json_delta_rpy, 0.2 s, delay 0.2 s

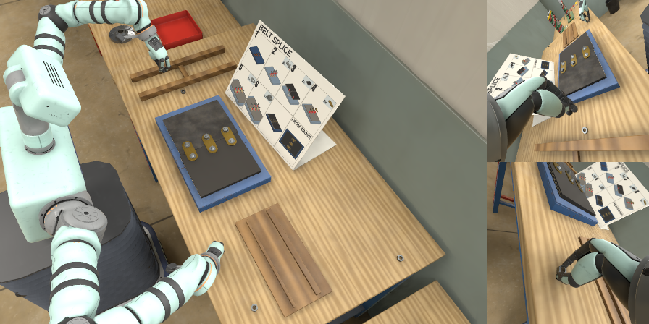R 376 -371 863, 0 0 -100, 77 64 0, 5, tips 13 26 104, 13 51 105, 5 37 56. L 470 270 1004, -1 1 -100, -42 91 1, 0, tips 11 -47 100, 16 -33 102, 4 -37 103. Base. Camera 290 -717 1887, 25 50 -83, 90 -44 0

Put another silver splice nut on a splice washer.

{"right": {"position": {"x": 0.5, "y": -0.1, "z": 3.8}, "grip": 0.00}}
